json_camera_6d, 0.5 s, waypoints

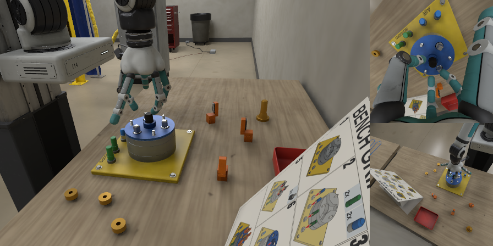R -96 -43 637, 3 89 46, 99 5 -16, 43, tips 0 -32 146, 112 -37 130, 16 23 147, -17 23 147, -112 -36 130. Base. Camera 392, -4 -89 -46
{"arm": {"position": [-0.096, -0.043, 0.637], "rotation": [0.168, -0.455, 0.874, 0.985, 0.049, -0.164], "gripper": 0.043, "thumb": [0.000, -0.032, 0.146], "index": [0.112, -0.037, 0.130], "middle": [0.016, 0.023, 0.147], "ring": [-0.017, 0.023, 0.147], "little": [-0.112, -0.036, 0.130]}, "base": [0.000, 0.000, 0.000]}

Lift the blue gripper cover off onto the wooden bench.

{"arm": {"position": [-0.093, -0.007, 0.660], "rotation": [0.196, -0.456, 0.868, 0.980, 0.059, -0.190], "gripper": 0.044, "thumb": [0.000, -0.030, 0.146], "index": [0.113, -0.037, 0.129], "middle": [0.017, 0.024, 0.146], "ring": [-0.018, 0.025, 0.146], "little": [-0.113, -0.037, 0.129]}, "base": [0.000, 0.000, 0.000]}
